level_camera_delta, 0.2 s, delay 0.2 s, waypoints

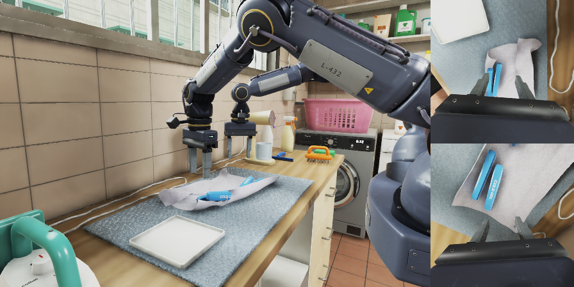R 90 203 941, 0 100 1, -100 0 -5, 58. L -43 204 720, 0 100 1, -61 -1 80, 58. Base. Camera 305, 0 17 99, 100 -1 0

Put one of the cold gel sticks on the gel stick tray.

R518493478500535500508 L527493495499478499508 B500500500
